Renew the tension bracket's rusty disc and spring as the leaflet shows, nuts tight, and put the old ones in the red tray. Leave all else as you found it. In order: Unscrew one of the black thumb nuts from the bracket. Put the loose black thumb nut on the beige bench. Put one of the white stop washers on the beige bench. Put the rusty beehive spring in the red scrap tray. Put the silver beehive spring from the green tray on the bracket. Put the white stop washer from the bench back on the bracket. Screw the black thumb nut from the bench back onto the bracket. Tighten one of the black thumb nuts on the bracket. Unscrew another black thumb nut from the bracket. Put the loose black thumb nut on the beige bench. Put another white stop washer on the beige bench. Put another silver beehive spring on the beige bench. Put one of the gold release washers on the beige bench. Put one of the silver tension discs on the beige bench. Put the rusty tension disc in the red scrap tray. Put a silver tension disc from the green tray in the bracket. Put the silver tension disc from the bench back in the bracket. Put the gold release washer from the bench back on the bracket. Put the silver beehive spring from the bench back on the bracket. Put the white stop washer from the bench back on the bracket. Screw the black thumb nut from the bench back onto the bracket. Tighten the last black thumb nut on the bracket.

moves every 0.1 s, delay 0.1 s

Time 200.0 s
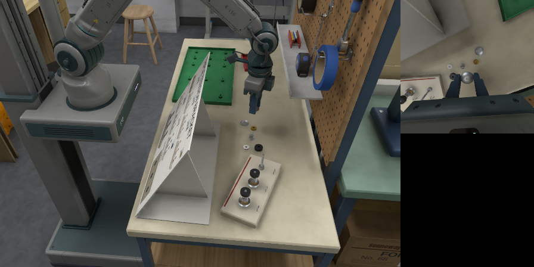C541 R543653450501600502545498590028e472542452

R502497441
R502496442
R502497447
R502499455
R501501467
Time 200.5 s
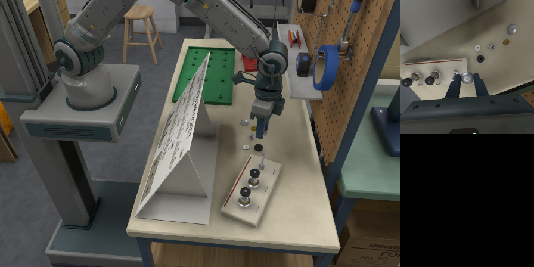C541 R544652421501600502545498590028e471547439

R501503479
R501503490
hold
hold
hold
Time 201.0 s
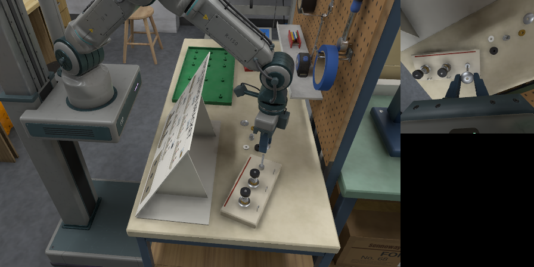C541 R544653411501600501545498589028e472550435

R500505500
R500510500
R500516500e504508493
R501517500
R500515500
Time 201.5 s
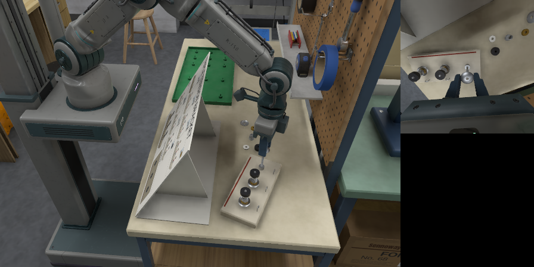C541 R544657411500600501545498590028e473551434

R500509500
R500506500
R500505500
R500503500
hold
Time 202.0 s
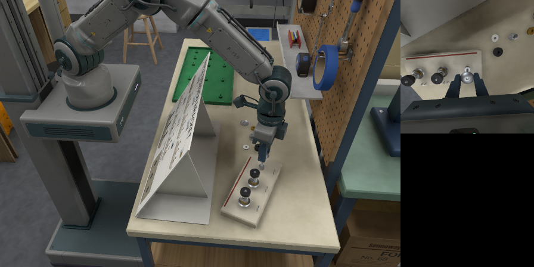C541 R545662411501600502545498589028e474554432

hold
hold
R500503500
R500507500
R499514500
R499519500
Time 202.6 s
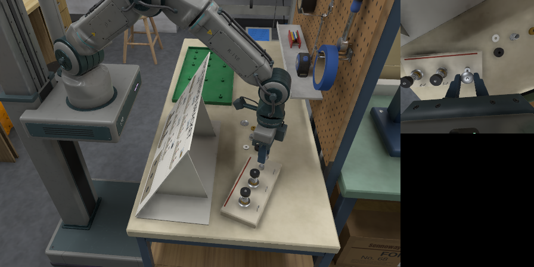C541 R544665411501600502545498589028e475555432

R499521500
R500520500
R500514500
R500509500
hold
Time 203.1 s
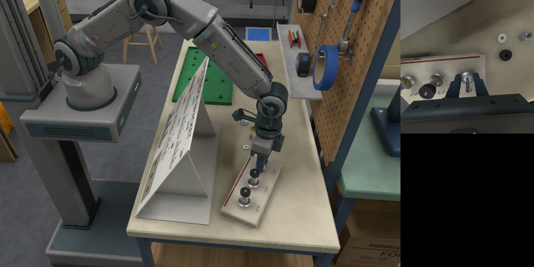C541 R544673411501600502545498590028e478559431

R500501500
hold
hold
R500500500500500500515
R500500500500500500510
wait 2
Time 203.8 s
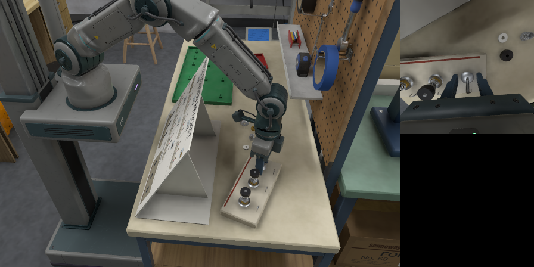C541 R544674411501600501545498590038e478560431

R500496500
R500489500
R500477500
R500464500
R499460505
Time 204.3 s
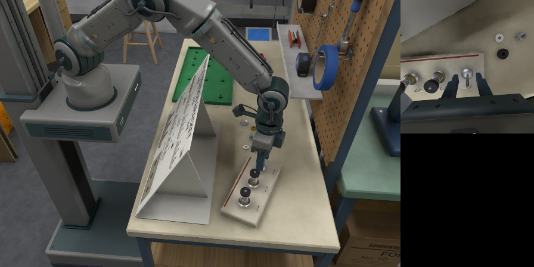C541 R544667411501600501545498589038e477557431

R499466514
R498481528
R496497541
R494510550
R494516554
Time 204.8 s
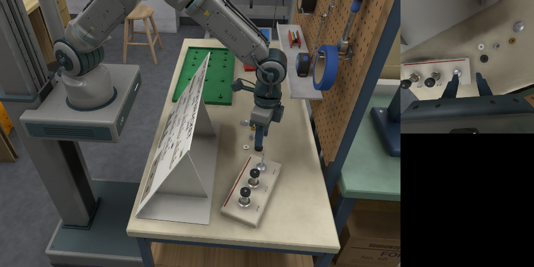C541 R543657424501600501545498589038e472548439

R495517555
R494517555
R493517555
R493516555e508501522
R494516550e509503520
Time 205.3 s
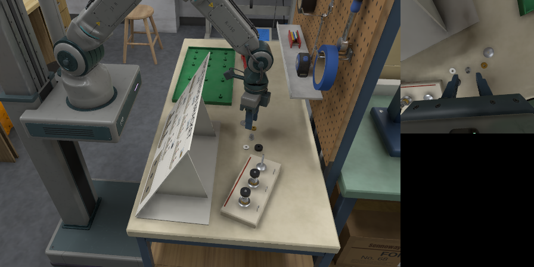C541 R540665452501600501545499590038e476546452

R495517540e510505519
R497517528
R499515516
R500510506
hold
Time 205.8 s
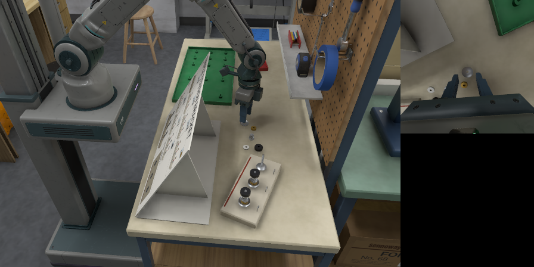C541 R539674468501600501545499589038e480548460

hold
hold
hold
R500504500
R500508500
R500511500
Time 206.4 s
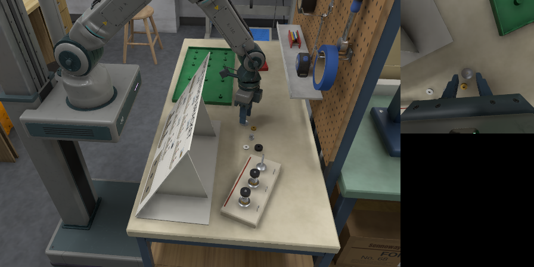C541 R538675468501600501545498589038e481549461

R500511500
R499509500
R500507500
hold
hold
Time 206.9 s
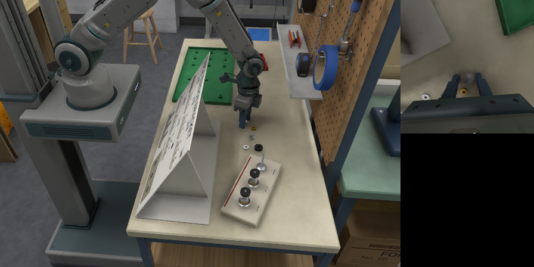C541 R538680468501600501545498589038e484552461

hold
R500500500500500500471
hold
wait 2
R500499500
R500493499
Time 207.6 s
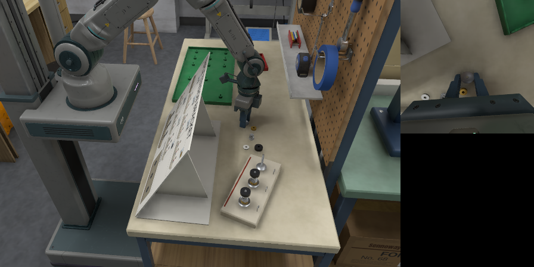C541 R539680468501600501545498590029e484552461

R500486498
R501475490
R502469479
R504470464
R504477453
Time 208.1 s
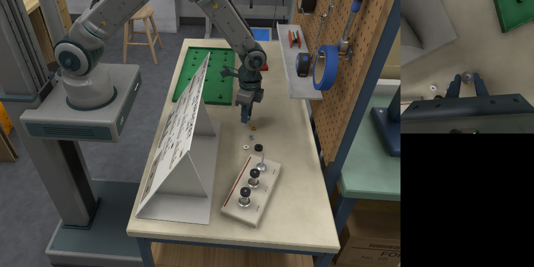C541 R539669462501600501544498590028e477546456

R505481448
R505482448
R505482448
R505482447
R506481448
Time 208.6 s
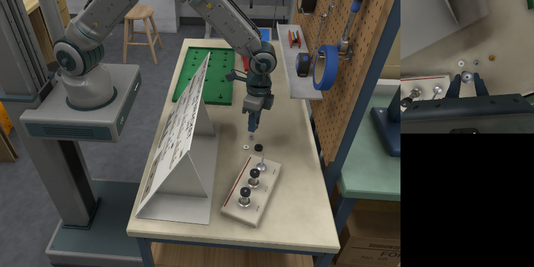C541 R542659436501600502545498590028e473546444

R506482450
R505485457e496507479
R504489464
R503494476
R502499486
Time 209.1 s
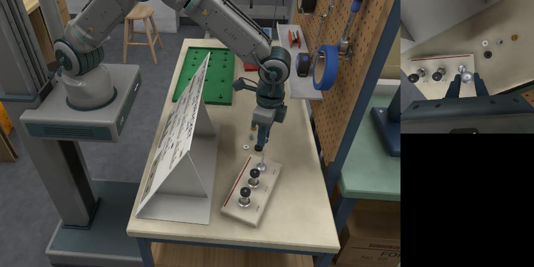C541 R544651413501600502545498590028e471549435

hold
R500501498
R500500500
hold
R500500500
R500505500
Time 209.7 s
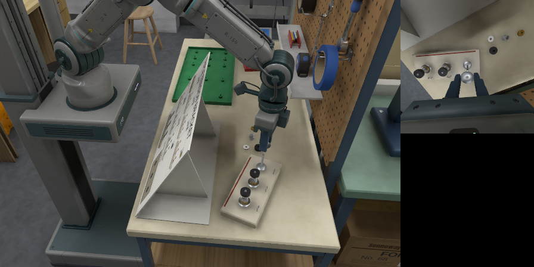C541 R544652411501600501545498590028e471549434

R500510500
R501516500
R501517500
R500515501
R499509500
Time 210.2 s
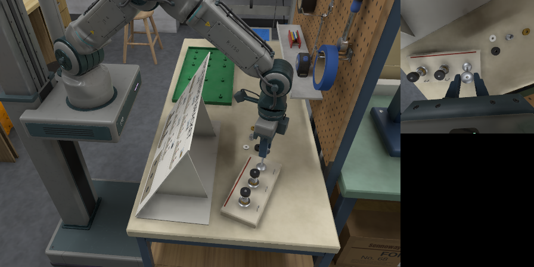C541 R545659411501600502545498590028e474552433

R499506500
R500505500
R500504500
hold
hold
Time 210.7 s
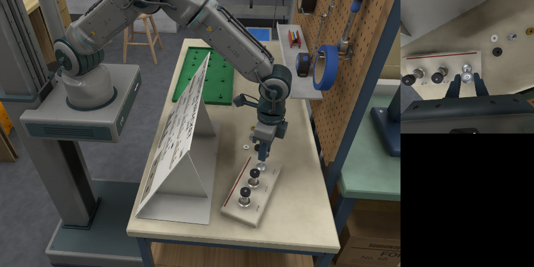C541 R545661411501600501545498590028e474553433

hold
R500502500
R500506500
R500512500
R500517500
R500519500
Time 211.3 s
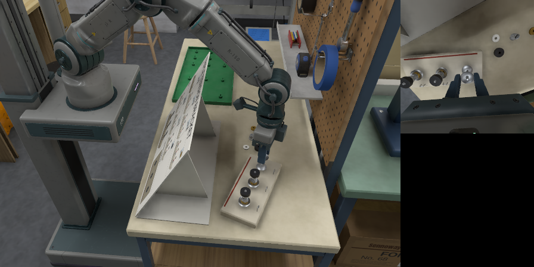C541 R545665411501600501545498589028e476556432

R500518500
R500513500
R499509500
hold
R500501500
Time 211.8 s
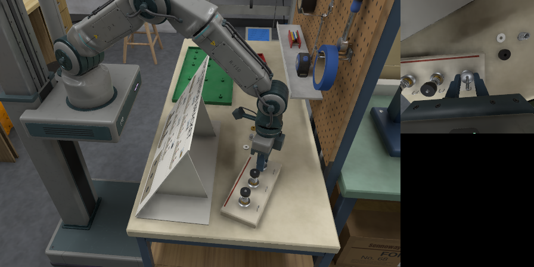C541 R544672411501600501545498590028e478559431

hold
hold
R500500500500500500515
R500500500500500500510
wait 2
R500496500
R500488500
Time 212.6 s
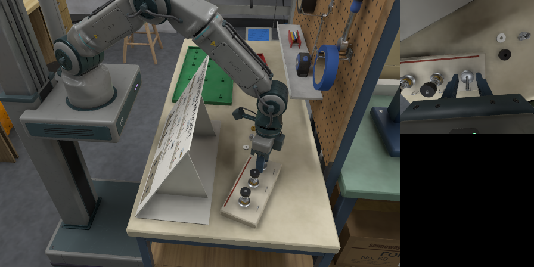C541 R544672411501600501545498589038e478559431

R500476501
R500464502
R500463509500500500489
R500474521
R500492536
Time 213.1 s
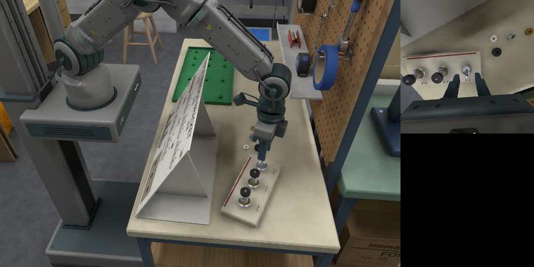C541 R544657413501600501545498589027e473550436

R501506548
R501515555
R501520557e510500521
R500521556
R500521556
